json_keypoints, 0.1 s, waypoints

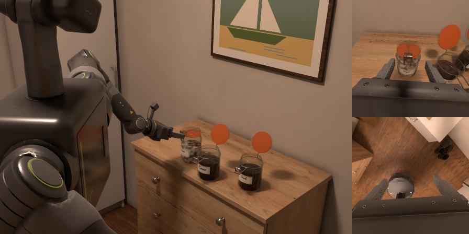R 640 -234 168, 0 0 -100, 0 -100 0, 110. L 270 732 160, 71 58 -41, 63 -77 0, 72. Camera 360 -722 836, -6 92 -38, 100 6 0
{"right": {"points": [640.4, -233.4, 288.1, 640.1, -168.6, 168.0, 640.1, -298.6, 168.3]}, "left": {"points": [185.2, 662.4, 208.8, 299.3, 696.2, 160.3, 241.0, 767.4, 160.0]}}

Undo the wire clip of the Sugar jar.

{"right": {"points": [641.3, -233.7, 287.8, 641.2, -168.9, 167.8, 641.2, -298.9, 167.9]}, "left": {"points": [175.3, 667.4, 203.2, 288.8, 698.3, 151.5, 231.6, 770.5, 151.1]}}
